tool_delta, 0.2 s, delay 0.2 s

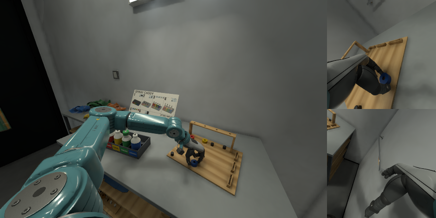R 406 142 -314, 0 100 0, 82 0 57, 96, tips 15 -12 123, 21 106 124, 4 106 125. L 149 430 412, 0 100 0, -98 0 -22, 19, tips 15 -22 125, 15 -69 125, 6 -44 74. Base. Head 55 21. Camera 454, 0 35 94, 100 0 0

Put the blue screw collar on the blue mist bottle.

R500500500t500500500i500500500m500500500 L497505483500500498482t501491498i501507498m500500498 B500500500 E499500
